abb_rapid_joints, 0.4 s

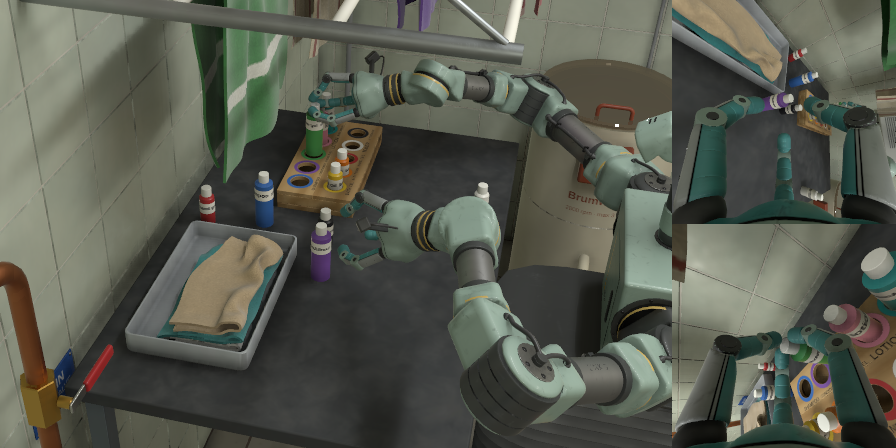R joints 97 54 -75 102 -155 72 36, 694 -310 154, 95 2 -32, -32 3 -95, 13, tips 0 -11 142, 14 5 144, -16 6 144. L joints 129 50 -99 129 -129 64 49, 514 109 167, 77 -43 -47, 41 -23 88, 52, tips 0 34 147, 29 -17 146, -30 -17 146. Torso joints 12. Base. Camera 270 1289 1027, 19 -80 -57, -97 -25 3
T_ROB_R: MoveAbsJ [97.1,53.9,-74.8,101.6,-155.3,71.5,36.3], vmax, fine, tool0;
T_ROB_R: g_MoveTo 13.0;
T_ROB_R: Set_thumb [0.0,-11.4,142.3];
T_ROB_R: Set_index [14.4,5.1,144.3];
T_ROB_R: Set_middle [-15.7,6.1,144.0];
T_ROB_L: MoveAbsJ [129.1,49.8,-98.9,129.0,-129.0,64.0,49.1], vmax, fine, tool0;
T_ROB_L: g_MoveTo 52.1;
T_ROB_L: Set_thumb [0.0,34.1,146.9];
T_ROB_L: Set_index [29.1,-16.9,146.4];
T_ROB_L: Set_middle [-29.8,-17.2,146.4];
Set_torso [12.3];
Set_base [0.0,0.0,0.0];

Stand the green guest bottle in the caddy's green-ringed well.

T_ROB_R: MoveAbsJ [96.1,53.9,-74.7,102.1,-156.7,71.6,37.7], vmax, fine, tool0;
T_ROB_R: g_MoveTo 0.0;
T_ROB_R: Set_thumb [0.0,-11.3,142.3];
T_ROB_R: Set_index [5.2,3.4,140.6];
T_ROB_R: Set_middle [-6.9,4.1,140.5];
T_ROB_L: g_MoveTo 52.4;
T_ROB_L: Set_thumb [0.0,33.8,146.9];
T_ROB_L: Set_index [29.4,-17.2,146.5];
T_ROB_L: Set_middle [-29.8,-17.3,146.3];
Set_base [-0.2,0.2,0.0];
